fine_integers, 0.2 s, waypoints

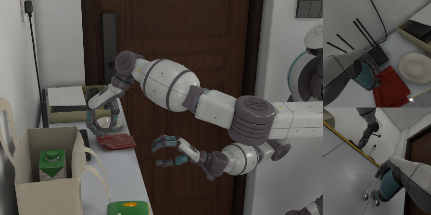R 738 -216 804, 95 -17 -27, 27 -5 96, 48, tips 21 24 153, 30 92 154, 6 93 154. L 957 -46 1016, -12 0 -99, -99 -1 12, 18, tips 21 -39 153, 30 -77 155, 6 -77 154. Camera 1044 1404 1679, -18 -91 -37, -98 19 1
73829,-21576,80395,15034,12602,9472,4811,2138,2384,15322,2980,9198,15440,590,9271,15437,95672,-4608,101646,21699,-21496,-1242,1765,2119,-3932,15312,2977,-7742,15470,584,-7731,15443

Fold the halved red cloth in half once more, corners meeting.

73812,-21586,80397,15035,12602,9469,4818,2145,2363,15344,2978,9177,15447,586,9247,15395,95310,-3926,103398,20762,-22506,-1060,3334,2121,-3097,15343,2976,-8548,15464,585,-8527,15440
